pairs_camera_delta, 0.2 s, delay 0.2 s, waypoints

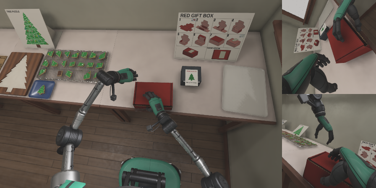R 32 49 930, -41 -11 90, -19 -96 -20, 70, tips 15 4 125, 21 90 125, 4 89 125, -13 90 122, -27 90 109. L -84 -85 923, -9 -2 100, -98 20 -9, 70, tips 15 -5 124, 21 -90 125, 4 -89 125, -12 -90 122, -28 -91 109. Base. Camera 1764, -12 -37 -92

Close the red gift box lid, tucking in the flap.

R: position x=+2 y=-13 z=+5 rotation rx=+0.0 ry=+0.0 rz=+0.0 grip=-1 thumb thumb_x=-1 thumb_y=+1 thumb_z=-1 index index_x=+0 index_y=+0 index_z=+0 middle middle_x=+0 middle_y=+0 middle_z=+0 ring ring_x=+0 ring_y=+0 ring_z=+0 little little_x=+0 little_y=+2 little_z=-1 | L: position x=+0 y=+0 z=+0 grip=+1 thumb thumb_x=+0 thumb_y=+0 thumb_z=+0 index index_x=+0 index_y=+1 index_z=+0 middle middle_x=+0 middle_y=+0 middle_z=+0 ring ring_x=+0 ring_y=+0 ring_z=+0 little little_x=+0 little_y=+0 little_z=+0 | base forward=+0 left=+0 turn_left=+0.0
